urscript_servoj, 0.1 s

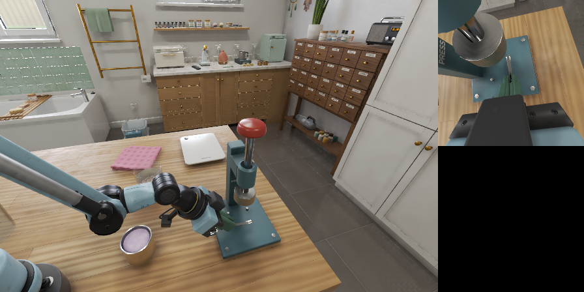R joints 36 23 153 -7 52 11, 348 -276 49, 44 -43 -79, -70 -71 0, 5. Camera 78 -397 486, 73 40 -55, 48 -88 0
servoj([0.6264, 0.4083, 2.6675, -0.1171, 0.9147, 0.1924])
rq_move(242)

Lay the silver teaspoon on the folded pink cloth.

servoj([0.6168, 0.2791, 2.6091, -0.1247, 0.9154, 0.2041])
rq_move(254)
